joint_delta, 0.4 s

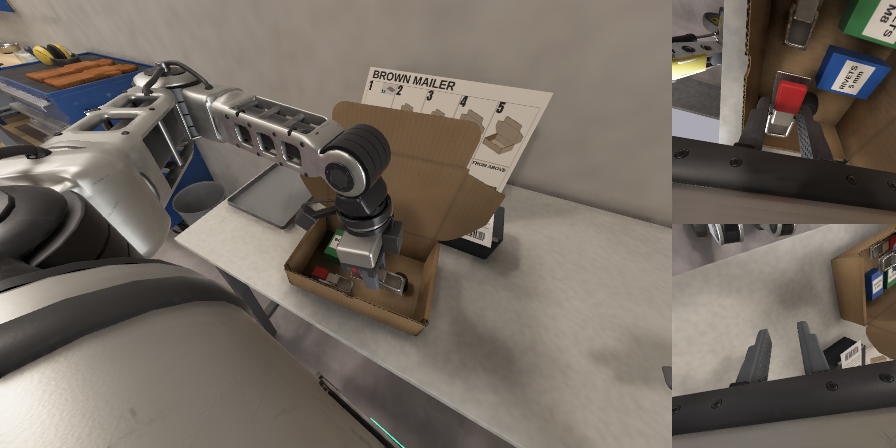R joints 70 80 -62 125 -66 78 -139, 330 -225 1010, -2 49 -87, -5 87 49, 30. L joints 87 51 -91 138 84 -75 11, 299 105 945, 5 -24 -97, 97 23 0, 31. Torso joints 410. Base. Head 36 48. Camera 104 46 1282, 54 39 -74, 59 -81 0

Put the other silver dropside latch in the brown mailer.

L448465444473406540514469 B500500500 E501500
